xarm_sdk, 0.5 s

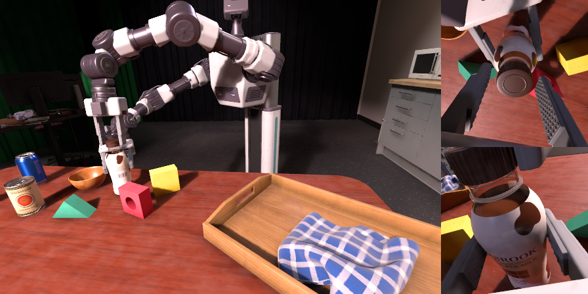R 661 118 98, 18 96 -23, 98 -19 0, 64. L 658 102 176, 7 8 -99, -73 69 0, 57. Camera 719 794 373, -52 -77 -35, -82 58 -5
right.set_servo_cartesian([661.2, 118.4, 98.1, 179.2, -76.8, 80.0])
right.set_gripper_position(525)
left.set_servo_cartesian([657.6, 101.8, 176.2, 179.9, 6.3, -133.4])
left.set_gripper_position(464)

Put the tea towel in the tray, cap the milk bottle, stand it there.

right.set_servo_cartesian([661.2, 118.3, 98.0, 179.0, -76.8, 80.2])
right.set_gripper_position(343)
left.set_servo_cartesian([658.5, 101.5, 175.0, 179.9, 0.0, -107.7])
left.set_gripper_position(413)
